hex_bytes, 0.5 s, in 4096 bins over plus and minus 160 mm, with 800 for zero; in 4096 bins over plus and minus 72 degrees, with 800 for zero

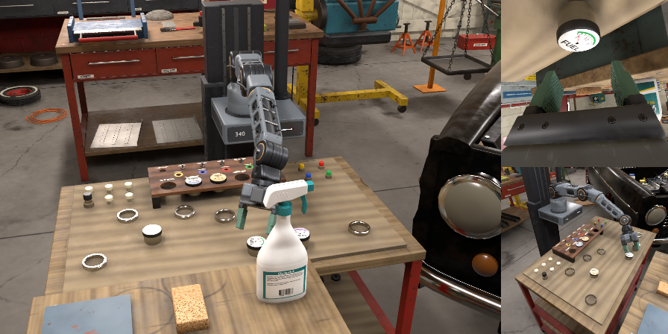R 9 750 1148, -22 78 -58, 94 1 -34, 68. Base. Camera 845, 0 45 89, 100 0 0

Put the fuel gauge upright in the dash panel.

86D8068567F98027F246A800800800
